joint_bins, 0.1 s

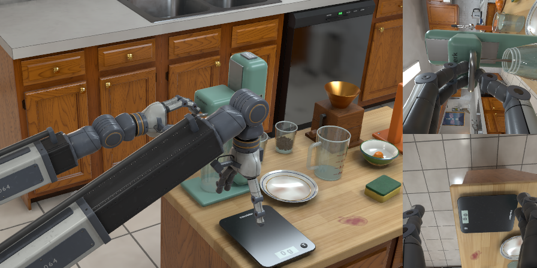R joints 0 114 269 0 -114 -90, 684 -170 1081, 0 0 -100, 0 100 0, 126, tips 0 -75 146, 12 74 147, -12 74 147. L joints -3 104 39 -13 -14 12, 742 148 1157, 100 0 -1, -1 0 -100, 3, tips 0 13 145, 12 -7 146, -12 -7 146. Torso joints 542. Camera -49 -1140 1930, 47 74 -49, 85 -52 4

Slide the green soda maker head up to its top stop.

128 128 128 128 128 128 255 128 128 128 128 128 128 128 128 128 128 130 129 130 126 126 0 128 128 128 128 128 128 128 128 128 128
